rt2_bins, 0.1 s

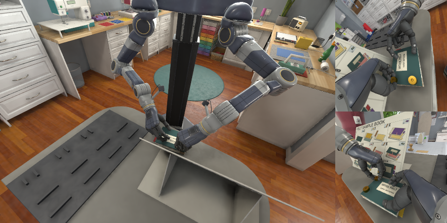R 442 -25 42, 13 70 -70, 99 -5 13, 48, tips 16 14 125, 24 77 125, 6 78 125, -10 40 66, -21 39 59. L 500 57 42, 1 -1 -100, -30 95 -1, 12, tips 16 -32 124, 24 -60 125, 5 -58 124, -10 -42 57, -22 -41 52. Base. Camera 883 -4 597, -73 -5 -69, -13 99 7

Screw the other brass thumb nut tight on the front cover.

0 128 128 128 128 128 128 133 128 128 128 128 128 128 128 128 128 128 128 128 128 128 128 128 128 128 128 128 128 254 128 131 129 128 126 129 128 127 129 128 128 128 128 128 128 128 128 128
